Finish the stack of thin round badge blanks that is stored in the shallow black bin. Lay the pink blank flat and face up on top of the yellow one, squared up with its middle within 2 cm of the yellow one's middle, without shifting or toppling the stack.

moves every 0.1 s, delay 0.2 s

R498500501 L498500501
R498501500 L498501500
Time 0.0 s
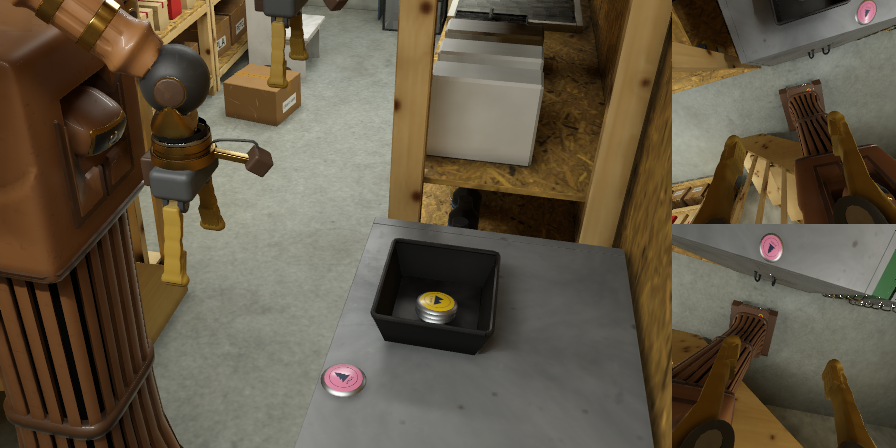C534 R461632429500600499478499402100e393532431 L484612521500600500477500403100e422529565

R498507500e519517497 L498507500e519516492
R498516500e519526497 L498516500e519525492
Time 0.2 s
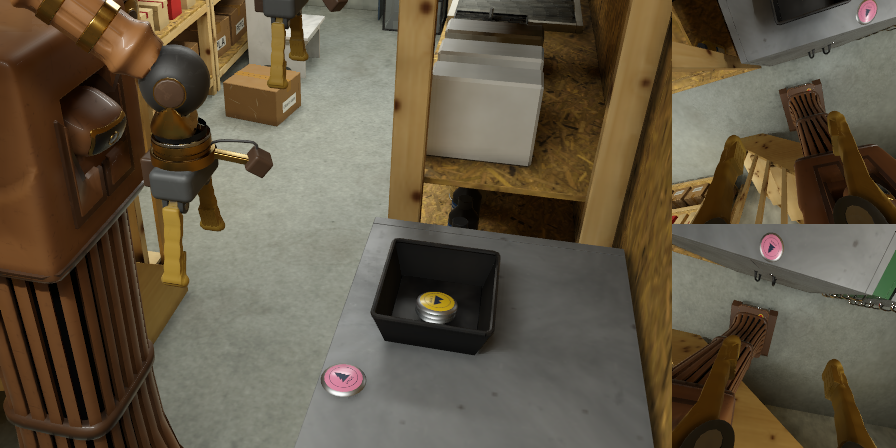C534 R461632429500600499478499402100e394532431 L484612521500600500477500403100e422529565

R498525500e520533497 L498525501e519533492
R498530501e522536497 L498531501e521535492
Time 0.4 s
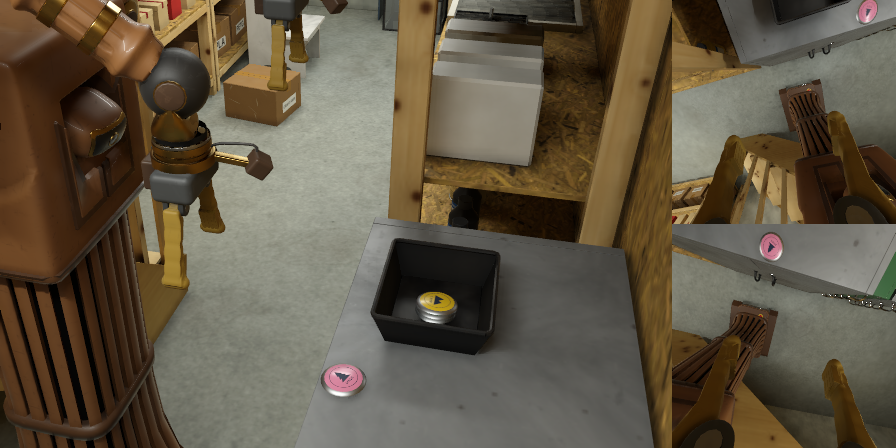C534 R461634429500600499478499402100e394535431 L484615521500600500477500403100e422532565

R498529501e521535497 L498529501e520534492
R498527500e520534497 L498527500e520534493
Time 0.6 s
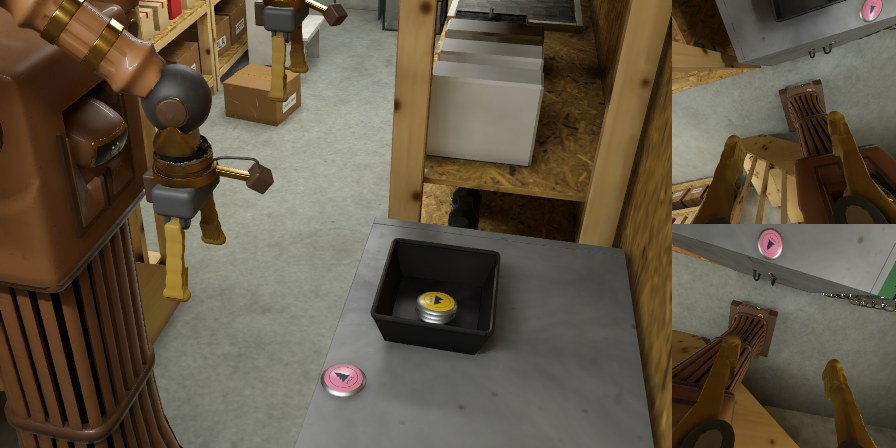C534 R461638429500600499478499402100e394537431 L484618521500600500477500403100e422534565

R498524500e518533497 L498523500e518533493
R498523500e518533497 L498523500e518533493
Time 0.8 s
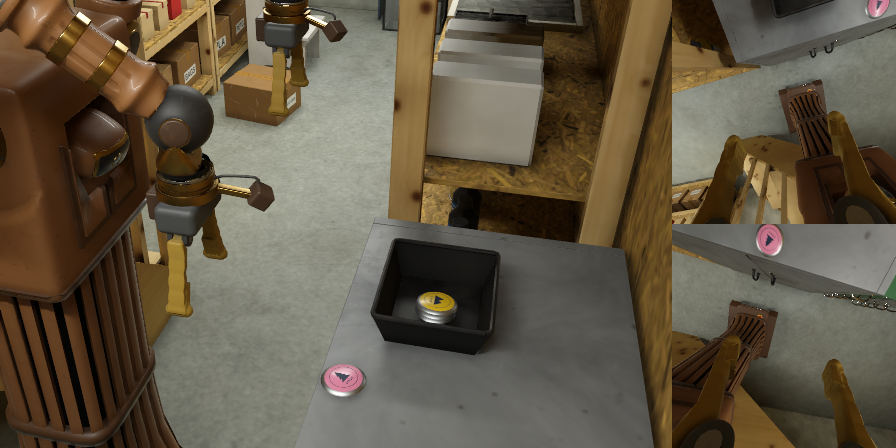C534 R461644429500600499478499402100e395542431 L484624522500600500477500403100e423539564

R499523501e518533497 L498524501e518533493
R499523501e517533497 L498523501e518533493
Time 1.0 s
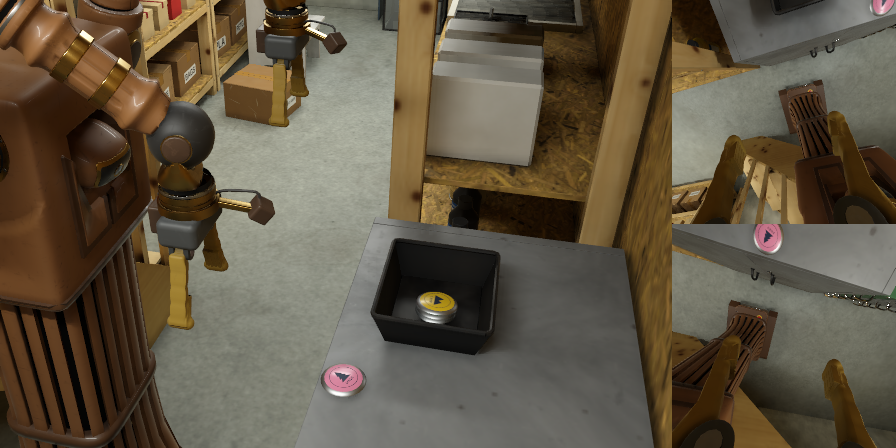C534 R461649429500600499478499402100e395549431 L484629521500600500477500403100e423545564

R498519500e515532497 L498519501e517533494
R498511500e514525497 L498511500e516526494
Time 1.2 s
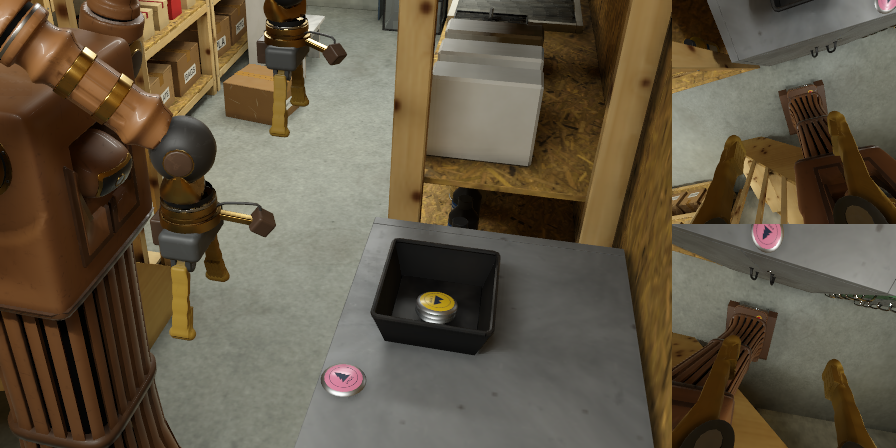C534 R461654429500600499478499402100e395553431 L484634521500600500477500403100e423550564

hold
hold
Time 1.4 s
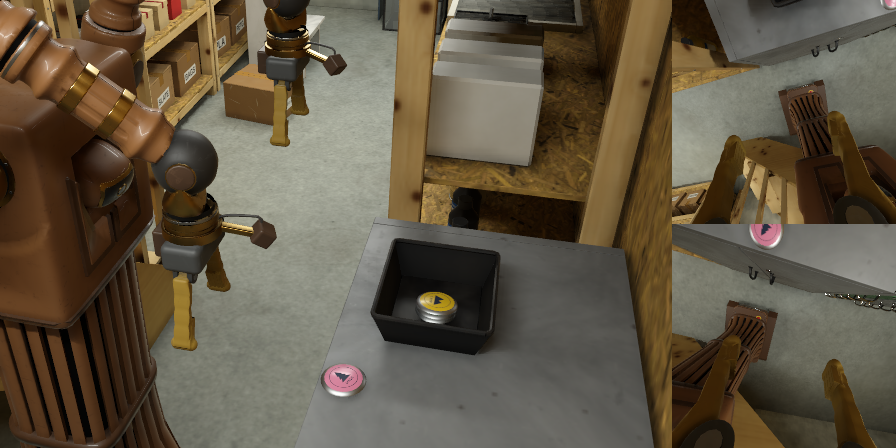C534 R461656429500600499478499402100e395555431 L484636522500600500477500403100e423552564

hold
hold
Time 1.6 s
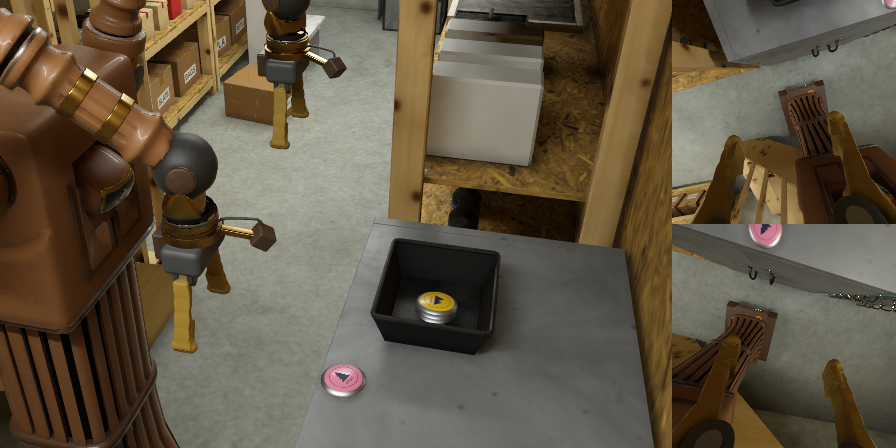C534 R461656429500600499478499402100e394558431 L484637521500600500477500403100e422554565

hold
R505501501500500499486 L497503493496498499490
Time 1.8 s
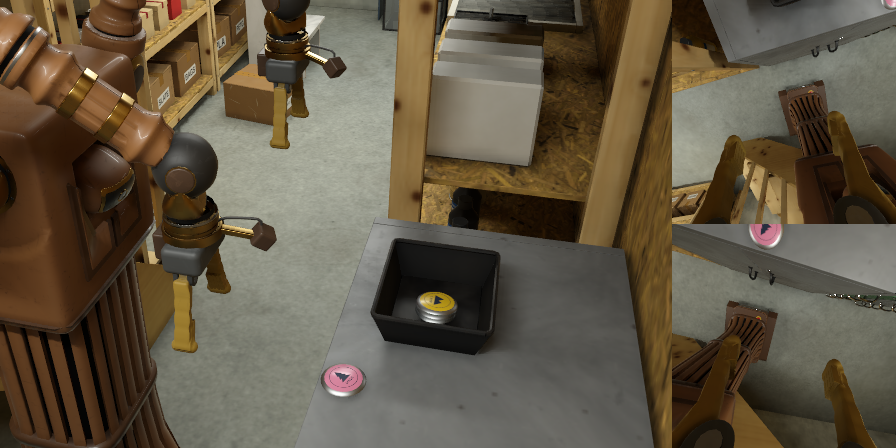C534 R461657429500600499478499402100e394558431 L484637521500600500477500403100e422554565

R513503502500500498471 L497508485491497499480
R524505505499500497500 L498515474485495498500
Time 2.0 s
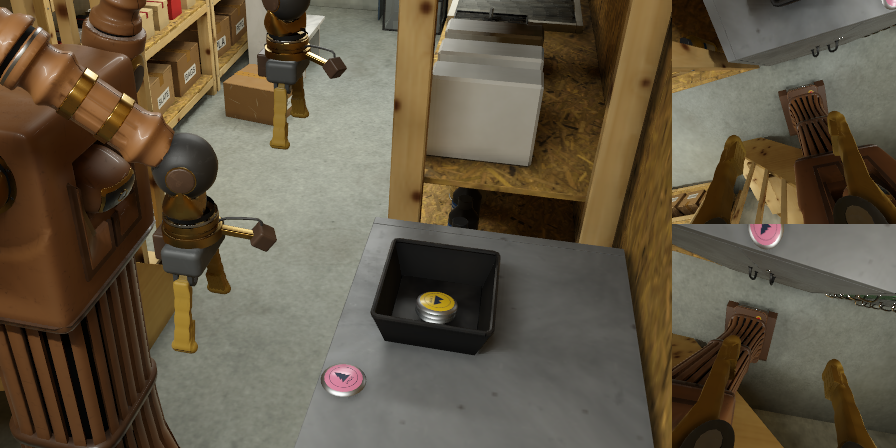C534 R461657429500600499478499402100e394558431 L484637521500600500477500403099e422554565

R532507507499500496470 L499520467481493497490
R541509510498500495500 L499523462478492497500
